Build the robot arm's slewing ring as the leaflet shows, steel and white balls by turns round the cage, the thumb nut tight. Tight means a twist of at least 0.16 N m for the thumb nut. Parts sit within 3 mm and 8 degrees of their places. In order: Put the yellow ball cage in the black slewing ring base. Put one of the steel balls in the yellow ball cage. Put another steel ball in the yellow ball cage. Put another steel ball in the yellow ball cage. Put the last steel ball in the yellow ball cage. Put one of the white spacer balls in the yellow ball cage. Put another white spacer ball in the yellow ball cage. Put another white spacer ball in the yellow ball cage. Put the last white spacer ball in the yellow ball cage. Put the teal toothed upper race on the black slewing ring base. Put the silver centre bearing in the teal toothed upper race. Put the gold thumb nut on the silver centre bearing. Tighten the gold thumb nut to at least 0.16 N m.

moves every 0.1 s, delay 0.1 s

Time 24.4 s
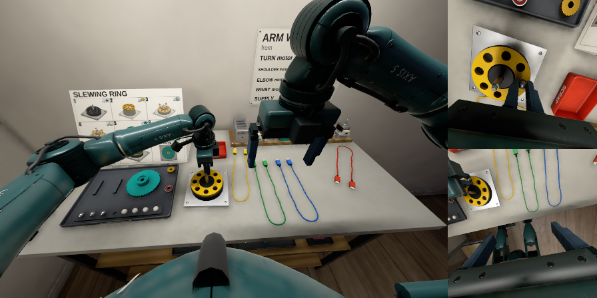C542 R529558304500600500600500506110e599531302 L485608341500600500490500599016e420557302

hold
hold
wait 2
L500496500
L500492499
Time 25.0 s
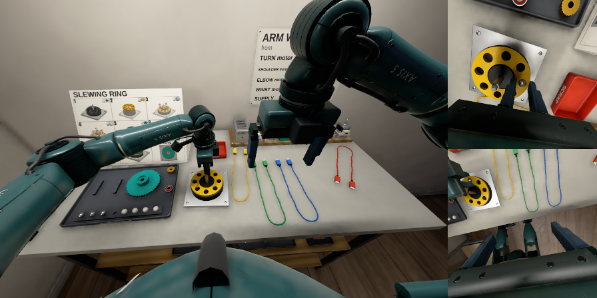C542 R529558304500600500600500506110e599531302 L485608341500600500490500599024e420557302

L498484499
L495478498
L485478493
L473482487
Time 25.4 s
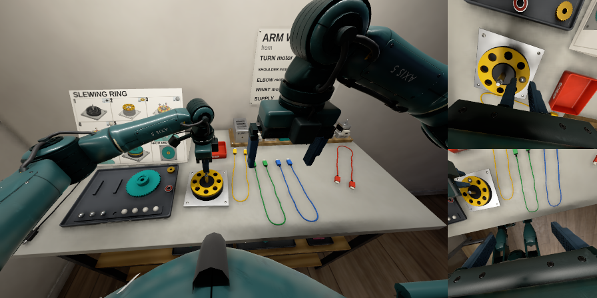C542 R529558304500600500600500506110e599531302 L483601340500600500490500599024e417553302

L462491483
L457500480499500500500
L455505479
L454506479
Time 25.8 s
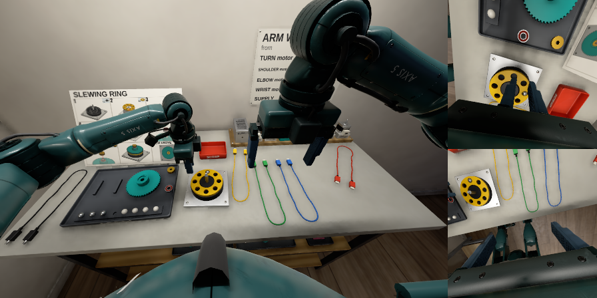C542 R529558304500600500600500506110e599531302 L469598333500600500490500600024e405553296

L454506478
L454505477
L454505478
L454505479
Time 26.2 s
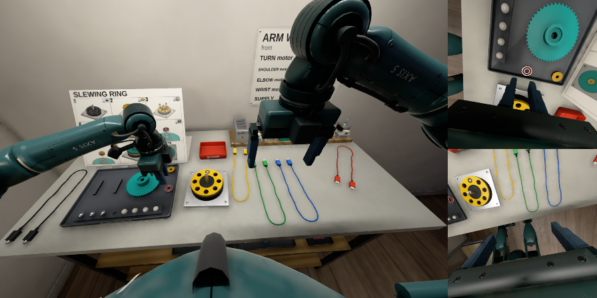C542 R529558304499600500600500506110e599531302 L450600324500600500490500600024e387553282

L454505480
L455504480
L455506479
L455508480
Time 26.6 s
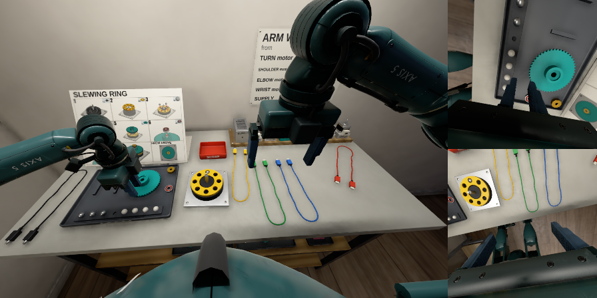C542 R529558304500600500600500506110e599531302 L430602315500600500490500600024e374551264

L457511481
L462513483
L471516487
L481517492
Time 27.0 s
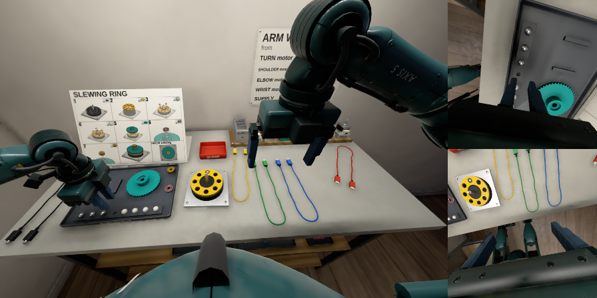C542 R529558304500600500600500506110e599531302 L412606306500600500490500600024e367547246

L490514496
L496510499
L499505500
hold
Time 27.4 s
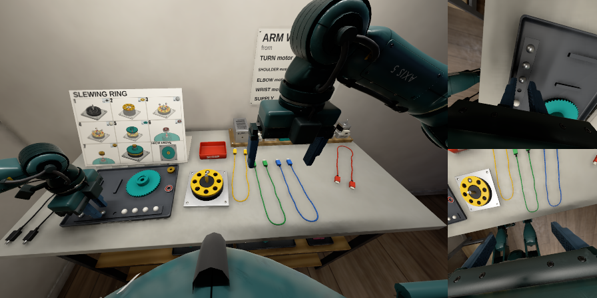C542 R529558304500600500600500506110e599531302 L406612304500600500490500600024e367546241

hold
L500504500
L499508499
L499510499
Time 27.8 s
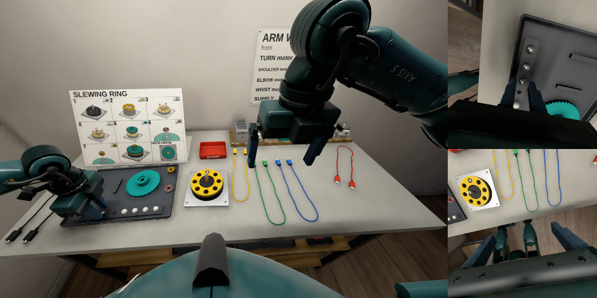C542 R529558304500600500600500506110e598531302 L406614304500600500490500600024e367546242

L499509499
L500506500
L500502500
hold
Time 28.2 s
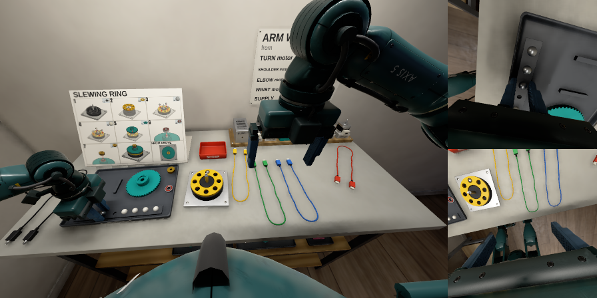C542 R529558304500600500600500506110e599531302 L406617304500600500490500600024e367547242

hold
hold
L500500500500500500485
hold
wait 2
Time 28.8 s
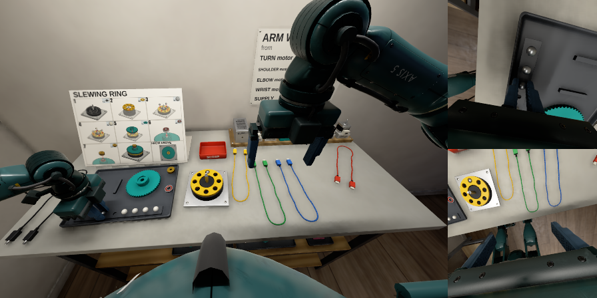C542 R529558304500600500600500506110e599531302 L406617304500600500490500600015e367547242

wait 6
L500497499
L501493500
L506487502
L512483503
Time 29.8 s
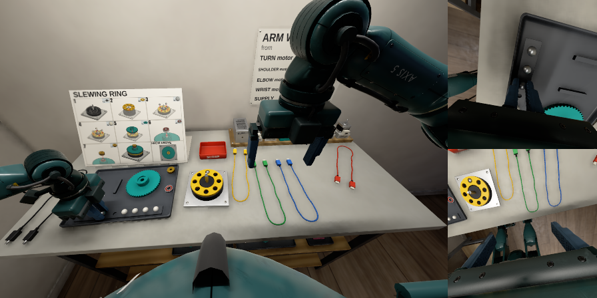C542 R529558304500600500600500506110e599531302 L406616304500600500490500600015e367547241

L520481505
L528480508e505502523
L537481511
L544482513
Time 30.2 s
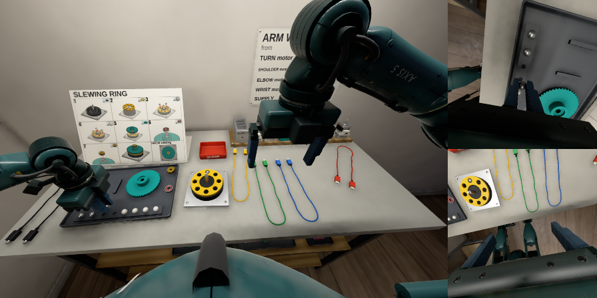C541 R530558305500600500600500506110e600531303 L415607307500600500490500600015e369547248

L548486513
L550488513
L552488514
L552488515
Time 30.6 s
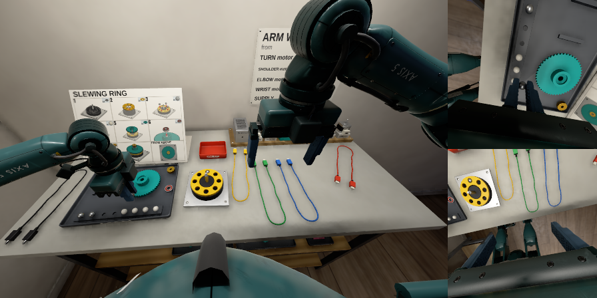C542 R529558304500600500600500506110e598531302 L437600312500600500490500600015e378551271

L551489516
L549490515
L547491514
L547492513
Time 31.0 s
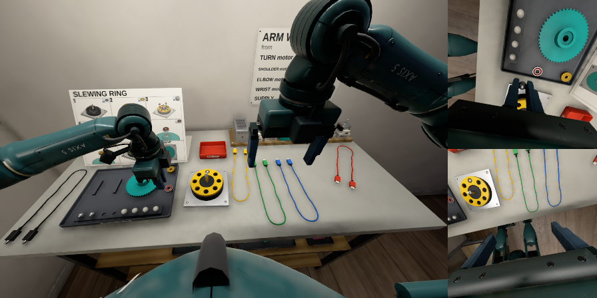C542 R529558304500600500600500506110e598531302 L456596318499600499490501599015e390552285

L548495514
L549499515
L550500515
L548501514
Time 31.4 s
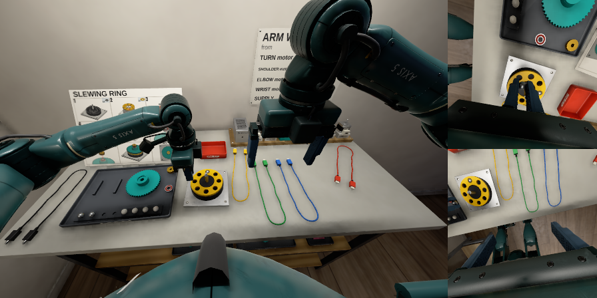C542 R529558304500600500600500506110e598531302 L477594324499600499490501599015e408552298

L542508512
L532517509
L517523504
L507523502
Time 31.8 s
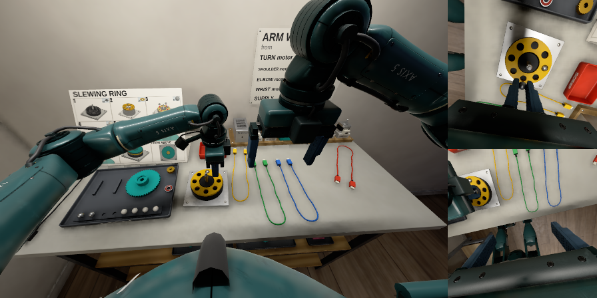C542 R529558304500600500600500506110e598531302 L494597329499600499490501599015e424553304

L501517501
L500511501
hold
hold
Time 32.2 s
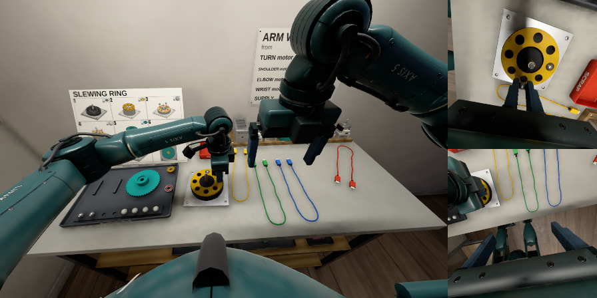C542 R529558304500600500600500506110e598531302 L496605330500600500490500600015e426556304

hold
L499503500
L498505500
L498507500
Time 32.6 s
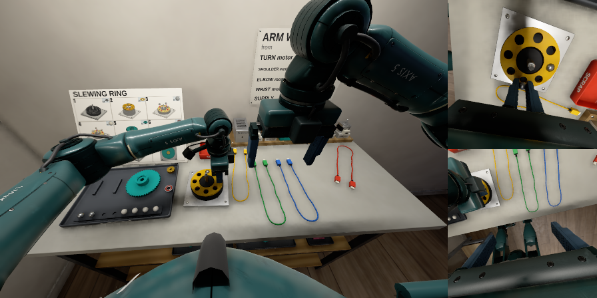C542 R529558304500600500600500506110e598531302 L496606330500600500490500599015e426557303

L499507501
hold
L500501500
hold
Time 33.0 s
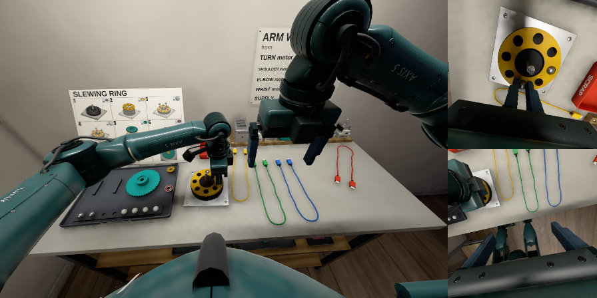C542 R529558304500600500600500506110e598531302 L495608330500600500490500600015e426558303

hold
L500500500500500500515
L500500500500500500508
hold
hold
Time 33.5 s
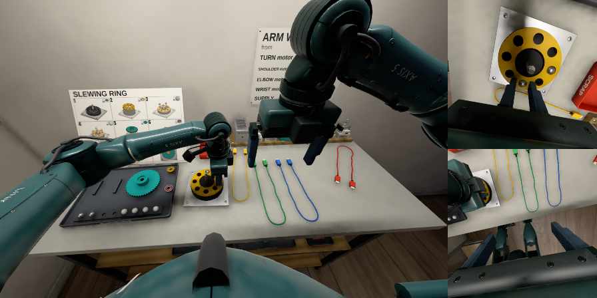C542 R529558304500600500600500506110e598531302 L495608330500600500490500600023e425558303

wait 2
L500497500
L499493500
L499486500
L498480499
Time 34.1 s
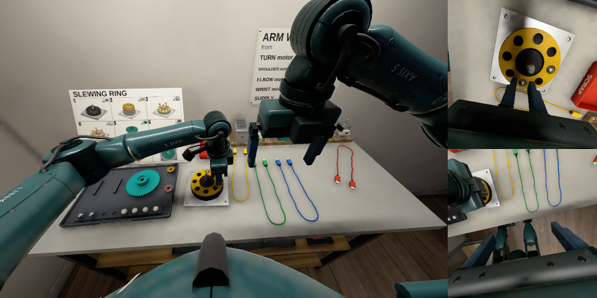C542 R529558304500600500600500506110e598531302 L495607330500600500490500600023e425557303

L494474497
L486472495
L471481492
L458494489
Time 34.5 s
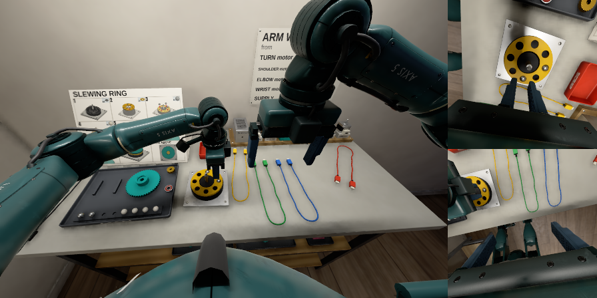C542 R529558304500600500600500506110e598531302 L492596329500600500490500600023e422552303

L452502487
L452505488
L451505489
L450506489
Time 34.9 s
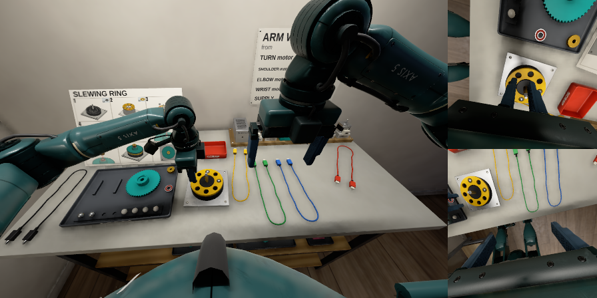C542 R529558304500600500600500506110e599531302 L473596324500600500490500600023e405552296

L450506487
L451506487
L451506486
L452506486
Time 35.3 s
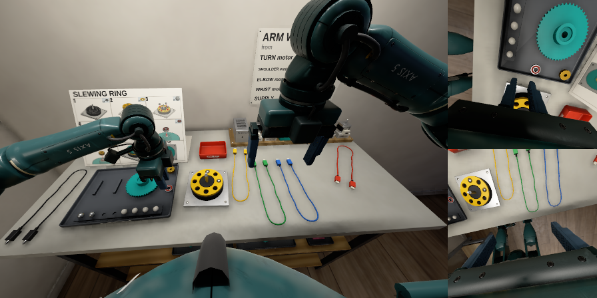C542 R529558304499600500600500506110e599531302 L449598318500600500490500600023e383552278

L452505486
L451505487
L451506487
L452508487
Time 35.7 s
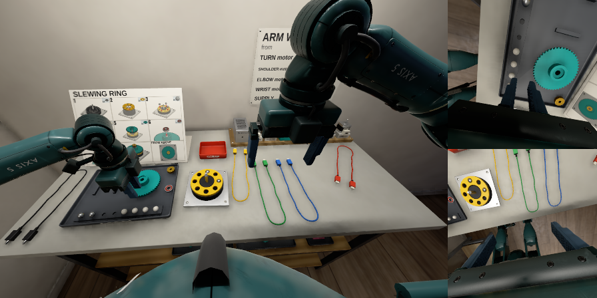C542 R529558304499600500600500506110e599531302 L431600313500600500490500600023e374550264

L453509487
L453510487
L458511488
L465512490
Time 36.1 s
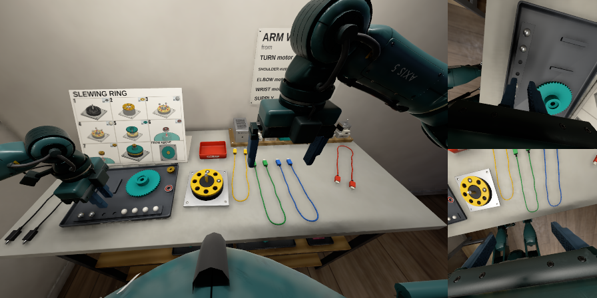C542 R529558304500600500600500506110e598531302 L408605306500600500490500600023e366545242

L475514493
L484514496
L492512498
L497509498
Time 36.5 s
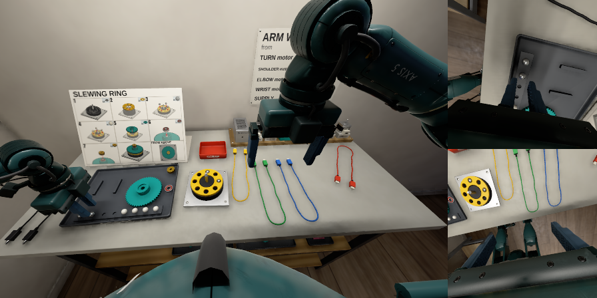C542 R529558304500600500600500506110e598531302 L399610304500600500490500600023e366544237

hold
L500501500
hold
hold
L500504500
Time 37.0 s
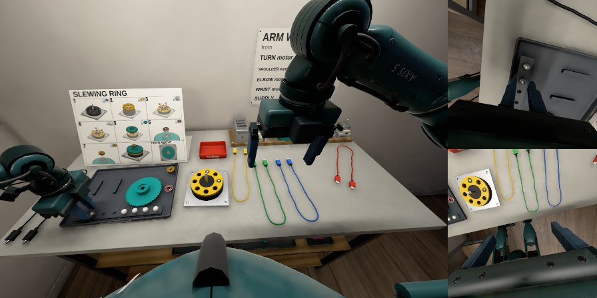C542 R529558304500600500600500506110e598531302 L398612303500600500490500600023e366544237

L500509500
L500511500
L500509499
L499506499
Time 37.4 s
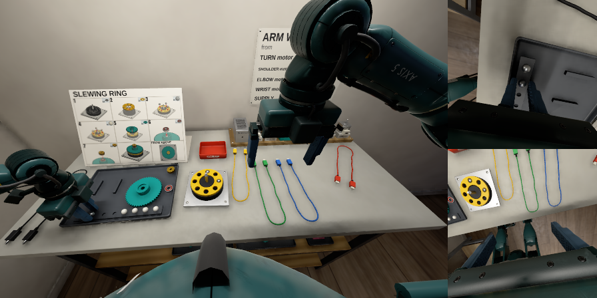C542 R529558304500600500600500506110e598531302 L398616303500600500490500600023e366545237

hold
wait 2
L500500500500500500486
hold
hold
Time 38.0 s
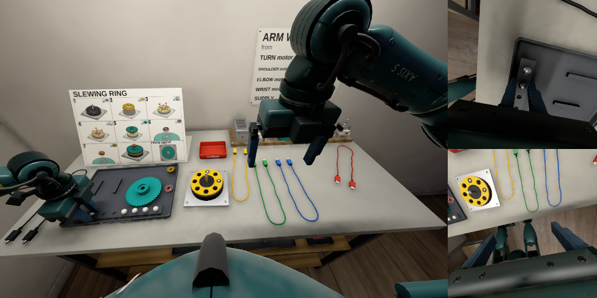C542 R529558304500600500600500506110e598531302 L398617303500600500490500600017e366545237

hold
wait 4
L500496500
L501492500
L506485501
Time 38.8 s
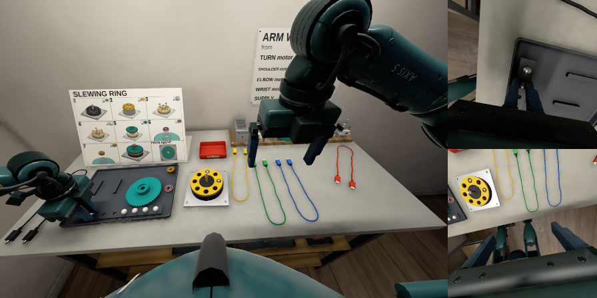C542 R529558304500600500600500506110e598531302 L398616303500600500490500600015e366545237

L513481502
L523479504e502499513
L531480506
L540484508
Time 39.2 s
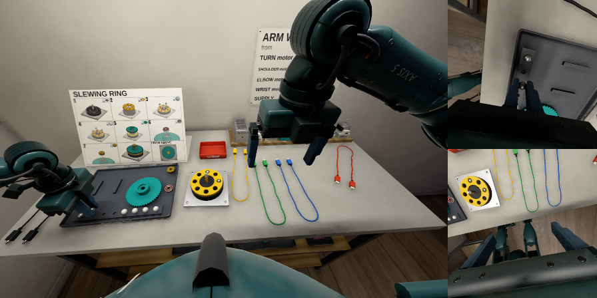C542 R529558304500600500600500506110e599530302 L405608304500600500490500599015e367545242

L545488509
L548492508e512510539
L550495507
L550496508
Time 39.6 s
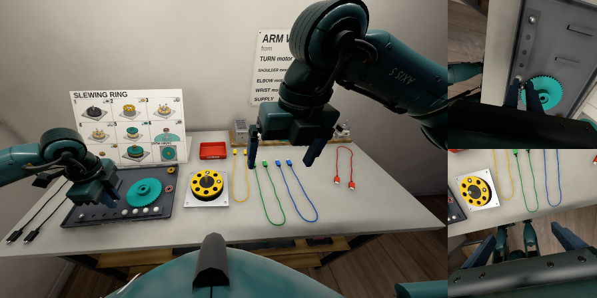C542 R529559304500600500600500506110e599532302 L422604307500600500490500599015e370549254

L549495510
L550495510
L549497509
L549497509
